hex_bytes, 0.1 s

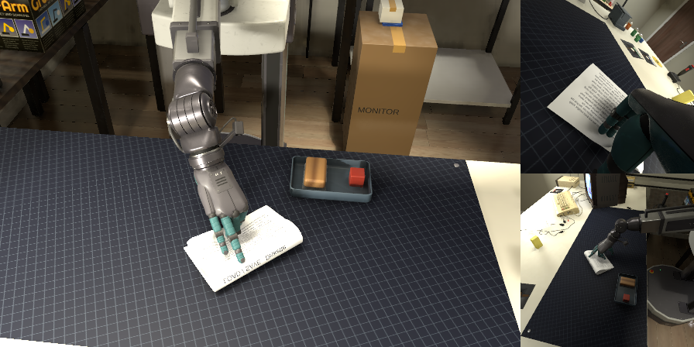R -54 709 640, -4 100 3, 53 4 -85, 50, tips 8 -9 122, 21 52 120, 4 58 123, -17 143 92, -36 116 86. Camera 725, 0 67 75, 100 0 0

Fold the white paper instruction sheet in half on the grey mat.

7F58107FB89E7ED7F3762800800800800800800800800800800800800800800800
